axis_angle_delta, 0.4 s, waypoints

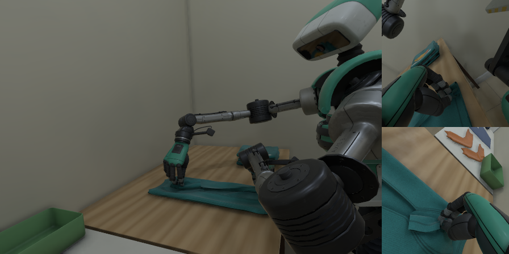R 579 47 841, 7 -14 -99, 4 99 -14, 0, tips 15 48 121, 23 55 126, 4 54 125, -13 48 122, -28 50 109. L 282 -5 826, -1 -30 -95, 4 95 -30, 0, tips 16 -43 122, 21 -57 125, 4 -57 125, -13 -52 122, -28 -54 109. Base. Camera 205 773 1160, 40 -90 -15, -92 -40 -6

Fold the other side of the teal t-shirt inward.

right position: -0.1 0.3 -0.3; rotation: -0.67 0.15 0.73 0.6; thumb: 0.4 2.7 -1.6; index: -0.4 -2.2 -1.1; middle: 0.1 -1.0 -0.5; ring: 0.0 0.0 0.0; little: 0.0 0.0 0.0
left position: -0.1 0.1 -0.1; rotation: -0.92 0.23 0.31 0.6; thumb: 0.1 -1.3 -0.5; index: -0.1 0.9 -0.3; middle: 0.0 0.5 -0.2; ring: 0.0 -0.1 0.0; little: 0.0 0.0 0.0
base: 0.0 0.0 0.0
